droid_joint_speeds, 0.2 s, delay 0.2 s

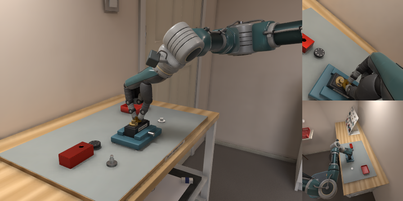R joints 78 27 -86 107 40 -86 83, 561 18 81, 5 0 -100, 100 -5 5, 0, tips 14 36 124, 16 55 126, 7 43 67, -10 40 59, -21 40 54. Torso joints 630. Base. Camera 240 559 318, 44 -85 -30, -88 -47 2

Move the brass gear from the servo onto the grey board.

[0.06, 0.01, 0.07, 0.04, 0.08, -0.07, -0.04, 1.00, 0.000, -0.005, 0.000, -0.001, 0.005, 0.000, 0.000, 0.005, 0.008, 0.000, 0.003, 0.008, 0.000, 0.000, 0.007, 0.000, 0.000, 0.000, 0.00]
